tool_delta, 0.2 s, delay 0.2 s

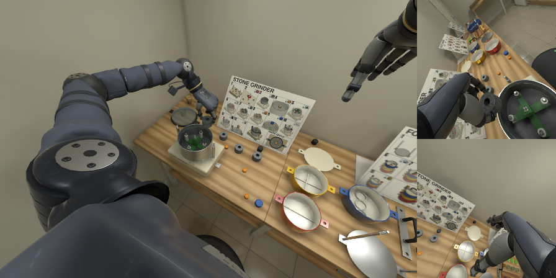R 319 192 308, 0 100 0, 64 0 77, 96, tips 15 -12 123, 21 106 124, 4 106 125, -13 107 122, -28 104 102. L -6 482 492, 0 100 0, -88 0 48, 25, tips 15 -20 124, 16 -74 125, 6 -45 63, -10 -42 56, -22 -42 51. Base. Head 40 52. Camera 710, 0 78 62, 100 0 0

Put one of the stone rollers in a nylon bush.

R500500500500500500500t500500500 L507529524500500502485t501482496i502518496m500500500r500500500l501501501 B500500500 E500500
